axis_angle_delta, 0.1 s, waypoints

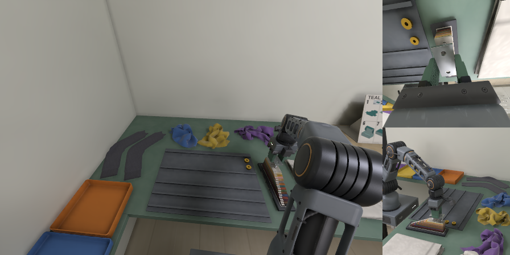R 517 -164 121, 0 0 -100, 10 -100 0, 35. Base. Camera 27 176 628, 80 9 -60, 11 -99 0

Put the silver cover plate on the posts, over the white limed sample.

position: 0.0 0.0 -0.4; rotation: -0.47 -0.88 0.00 0.1; gripper: 2.9
base: 0.0 0.0 0.0
